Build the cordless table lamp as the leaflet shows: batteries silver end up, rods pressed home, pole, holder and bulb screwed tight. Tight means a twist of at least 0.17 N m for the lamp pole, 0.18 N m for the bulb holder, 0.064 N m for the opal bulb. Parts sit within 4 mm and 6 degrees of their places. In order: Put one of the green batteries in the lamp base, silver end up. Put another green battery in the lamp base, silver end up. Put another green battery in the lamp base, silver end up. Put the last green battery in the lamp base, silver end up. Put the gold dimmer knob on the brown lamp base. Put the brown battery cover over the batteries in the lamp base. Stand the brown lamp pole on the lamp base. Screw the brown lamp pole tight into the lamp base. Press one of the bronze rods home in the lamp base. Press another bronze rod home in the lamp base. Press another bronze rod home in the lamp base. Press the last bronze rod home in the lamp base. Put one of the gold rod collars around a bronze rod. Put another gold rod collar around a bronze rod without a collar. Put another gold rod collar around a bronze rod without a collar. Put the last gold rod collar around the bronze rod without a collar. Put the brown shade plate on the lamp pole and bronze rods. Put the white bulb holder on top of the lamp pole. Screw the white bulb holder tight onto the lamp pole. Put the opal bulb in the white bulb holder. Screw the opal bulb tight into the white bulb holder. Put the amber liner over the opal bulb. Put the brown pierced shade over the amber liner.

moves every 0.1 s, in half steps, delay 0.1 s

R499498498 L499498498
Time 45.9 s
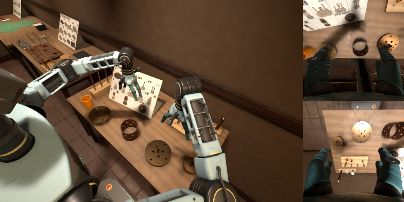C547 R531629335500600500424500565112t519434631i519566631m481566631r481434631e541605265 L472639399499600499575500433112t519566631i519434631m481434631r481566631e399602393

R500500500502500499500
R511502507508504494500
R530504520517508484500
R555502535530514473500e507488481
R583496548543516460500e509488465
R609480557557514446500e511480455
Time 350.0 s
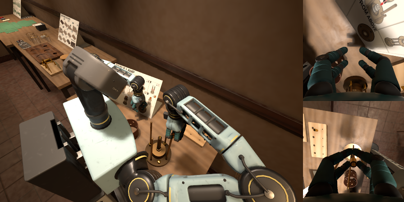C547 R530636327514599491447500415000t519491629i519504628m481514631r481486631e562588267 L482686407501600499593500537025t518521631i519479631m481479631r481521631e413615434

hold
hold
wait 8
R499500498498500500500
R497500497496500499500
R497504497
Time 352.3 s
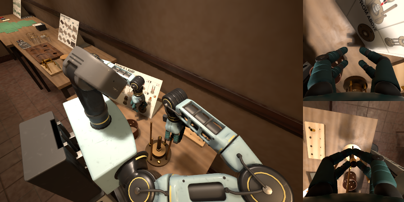C547 R530641327514598489447498415000t519491629i519504628m481514631r481486631e563590268 L482686407501600499593500537025t518521631i519479631m481479631r481521631e413615434

hold
Rr500514495
R500506498505500505500
R501516496514500516500
R503528495522500528500
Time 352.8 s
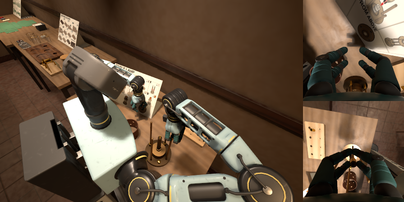C547 R530641327514599490447498415000t519491629i519504628m481514631r481486631e563590267 L482686407501600499593500537025t518521631i519479631m481479631r481521631e413615434

R506536493525500538500
R506544493526500542500
R506548493527500546500
R504552493529500547500
R504556493529500547500
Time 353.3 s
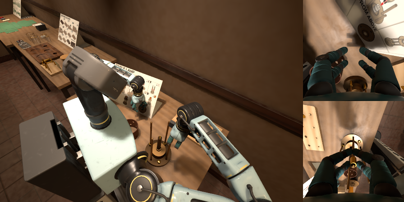C547 R530650326484598509448500415000t519491629i519504628m481514631r481486631e563606247 L482686407501600499593500537025t518521631i519479631m481479631r481521631e413615434

R503566495525500539500
R503582497
R500598498
R499606498
R499610498
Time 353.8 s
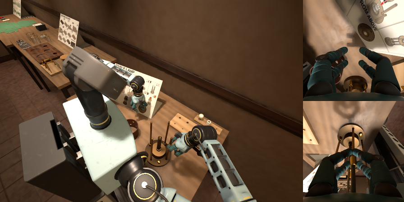C547 R531664326464591522448500415000t519491629i519504628m481513631r481485631e559614238 L482686407501600499593500537025t518521631i519479631m481479631r481521631e413615434

R499610496e504524507
R501610494
R501608494
R499604496
R499596496
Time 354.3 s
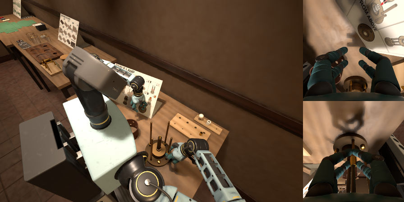C547 R531688326464590522448500415000t519491629i519504628m481514631r481486631e560620240 L482686407501600499593500537025t518521631i519479631m481479631r481521631e413615434

R499582496
R501562496
R499540496
hold
R499508496
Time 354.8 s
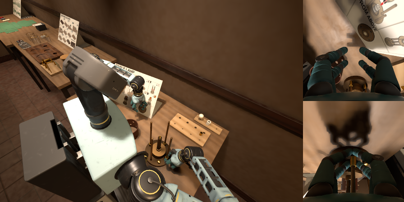C547 R531704326464591522448500415000t519491629i519504628m481513631r481485631e561626244 L482686407501600499593500537025t518521631i519479631m481479631r481521631e413615434

hold
hold
hold
hold
hold
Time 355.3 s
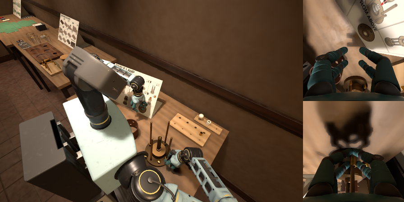C547 R531705326464591522447500415000t519491629i519504628m481513631r481485631e561626244 L482686407501600499593500537025t518521631i519479631m481479631r481521631e413615434

hold
hold
hold
hold
hold
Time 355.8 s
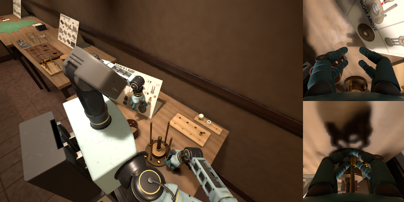C547 R531705326464591522447500415000t519491629i519504628m481513631r481485631e561626244 L482686407501600499593500537025t518521631i519479631m481479631r481521631e413615434

hold
hold
hold
hold
hold
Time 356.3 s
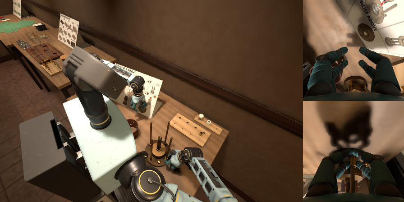C547 R531705326464591522447500415000t519491629i519504628m481513631r481485631e561626244 L482686407501600499593500537025t518521631i519479631m481479631r481521631e413615434

hold
hold
hold
hold
hold
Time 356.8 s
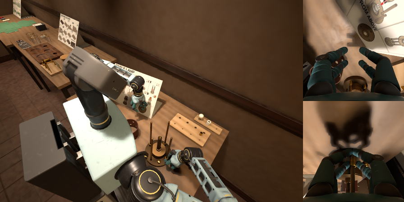C547 R531705326464591522447500415000t519491629i519504628m481513631r481485631e561626244 L482686407501600499593500537025t518521631i519479631m481479631r481521631e413615434

hold
Ri500496498m500488495r500514494
Rt500499500i500502500m500493497r500509496
Rt500491501i500512502m500503499r500499498
Rt500487502i500518503m500509500r500493500
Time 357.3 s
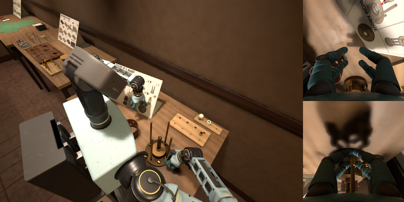C547 R531705326464591522447500415000t519490629i519505628m481513631r481484631e561626244 L482686407501600499593500537025t518521631i519479631m481479631r481521631e413615434

Rt500488502i500516503m500510501r500492500
Rr500493500
Rm500504500r500497500
Ri500502500
R502498499
R512488493
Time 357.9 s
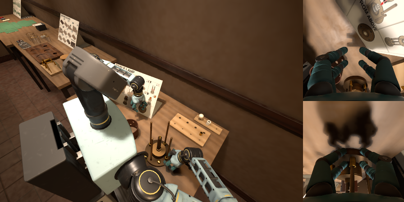C547 R531705326464591522448500415030t519477631i519523631m481523631r481476631e561626244 L482686407501600499593500537025t518521631i519479631m481479631r481521631e413615434

R527474484
R544458474
R556448473500502500500
R569458505495506495500
R580476543490510489500e525486548
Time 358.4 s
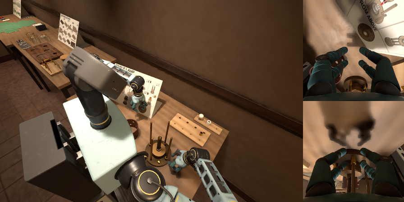C547 R537699322465591523447501415030t519477631i519523631m481523631r481477631e559623238 L482686407501600499593500537025t518521631i519479631m481479631r481521631e413615434

R586490574487514484500
R592496585488516482500
R591496589487518480500
R588496591487518478500
R588496593487518480500
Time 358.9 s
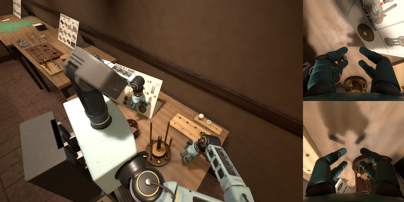C547 R556696335475595517439499421030t519477631i519523631m481523631r481477631e565621253 L482686407501600499593500537025t518521631i519479631m481479631r481521631e413615434

R588496593487518480500
R588498591487518480500
R589498589487518480500e493496624
R588498584486516482500
R582498581486516482500
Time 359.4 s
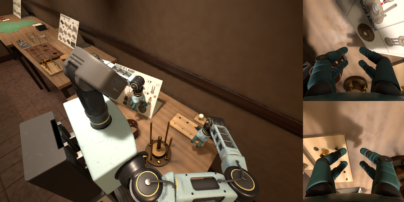C547 R576696354489599509430498429030t519477631i519523631m481523631r481477631e568621277 L482686407501600499593500537025t518521631i519479631m481479631r481521631e413615434

R568498567487512484500
R551498552491510485500
R531498531
R517498515
hold
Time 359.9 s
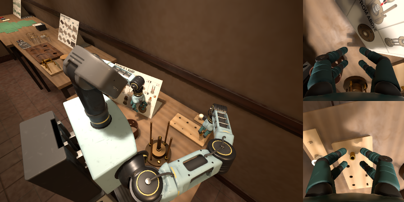C547 R591696368498600500423499436030t519477631i519523631m481523631r481477631e561623300 L482686407501600499593500537025t518521631i519479631m481479631r481521631e413615434

hold
hold
hold
R498514493
R494526490500502500500
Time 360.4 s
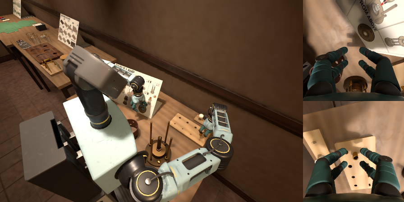C547 R592696369499600500423500436030t519477631i519523631m481523631r481477631e561623301 L482686407501600499593500537025t518521631i519479631m481479631r481521631e413615434

R494538490
R498538493
R499528496
R499516496
R499506498
